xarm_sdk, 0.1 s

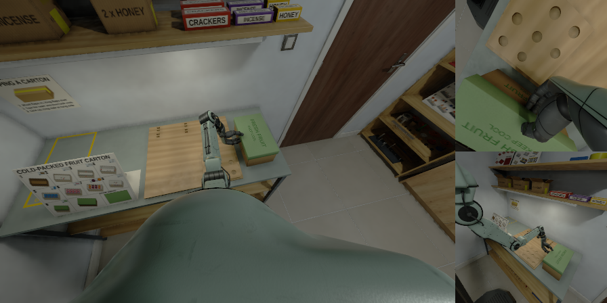R 660 -205 117, 6 -95 -31, 1 32 -95, 30, tips 19 30 149, 31 79 150, 8 80 150, -13 52 67. Base. Head -12 57. Camera 98 -13 869, 53 -11 -84, -20 -98 0
arm.set_servo_cartesian([659.9, -204.6, 117.4, -108.3, 1.7, -177.1])
arm.set_gripper_position(225)
arm.move_thumb(19.1, 30.1, 148.9)
arm.move_index(30.5, 79.2, 150.3)
arm.move_middle(8.5, 80.2, 149.7)
arm.move_ring(-13.5, 52.0, 67.3)
base.move(0.0, 0.0, 0.0)
head.move(-11.6, 57.3)

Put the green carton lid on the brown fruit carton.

arm.set_servo_cartesian([659.8, -205.6, 113.2, -108.2, 1.7, -177.0])
arm.set_gripper_position(113)
arm.move_thumb(20.9, 44.7, 145.8)
arm.move_index(29.6, 72.2, 148.8)
arm.move_middle(7.4, 75.0, 148.5)
arm.move_ring(-13.4, 52.1, 67.3)
head.move(-11.7, 57.2)
